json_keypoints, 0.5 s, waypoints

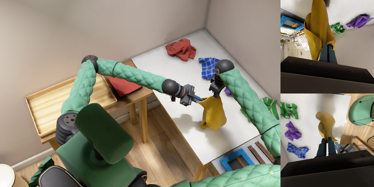R 739 -111 342, 0 0 -100, -100 4 0, 7. L 730 -41 218, 49 -71 -51, 87 44 22, 3. Base. Camera -148 -445 1620, 40 41 -82, 67 -74 -4
{"right": {"points": [739.3, -111.3, 461.9, 752.4, -111.7, 341.9, 725.2, -110.6, 342.0]}, "left": {"points": [671.2, 44.6, 279.2, 739.7, -35.7, 220.9, 719.9, -45.7, 215.8]}, "base": [0.0, 0.0, 0.000]}

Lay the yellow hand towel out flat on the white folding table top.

{"right": {"points": [739.3, -111.2, 462.1, 752.8, -111.7, 342.1, 724.8, -110.6, 342.2]}, "left": {"points": [670.1, 52.7, 271.6, 738.1, -27.6, 213.0, 719.6, -37.0, 208.2]}}
